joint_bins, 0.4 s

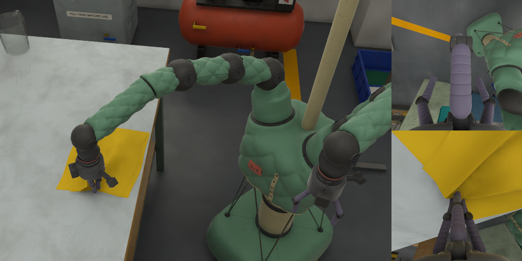R joints 3 62 1 42 -21 75 48, 724 -253 833, 0 -1 -100, -72 -70 0, 6. L joints 3 -3 -7 117 -21 72 4, 369 303 1045, 0 0 -100, 0 -100 0, 102. Torso joints 95. Camera 1048 569 2027, -46 -50 -73, -77 64 4

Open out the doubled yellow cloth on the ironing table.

131 101 135 151 142 109 122 9 128 128 128 128 128 128 128 255 128
